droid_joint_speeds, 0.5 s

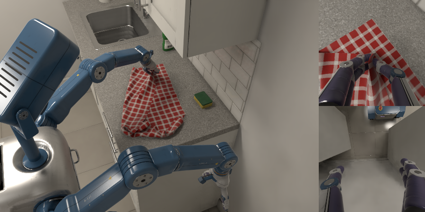R joints 131 0 65 0 -65 -90, 660 -225 1014, 0 0 -100, 0 100 0, 126, tips 0 -75 146, 12 74 147, -12 74 147. L joints 111 32 38 -21 -42 113, 721 607 954, 37 30 -88, 69 -72 4, 0, tips 0 8 147, 12 -7 148, -12 -7 148. Torso joints 717. Camera 253 -686 2095, 25 65 -72, 93 -38 -2

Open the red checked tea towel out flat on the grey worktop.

[0.00, 0.00, -0.01, 0.00, 0.00, 0.00, 0.00, 0.000, 0.000, 0.000, 0.000, 0.000, 0.000, 0.000, 0.000, 0.000, 0.37, 0.14, 0.15, -0.16, -0.30, 0.09, 1.00, 0.000, 0.000, 0.000, 0.000, 0.000, 0.000, 0.000, 0.000, 0.000, 0.000]
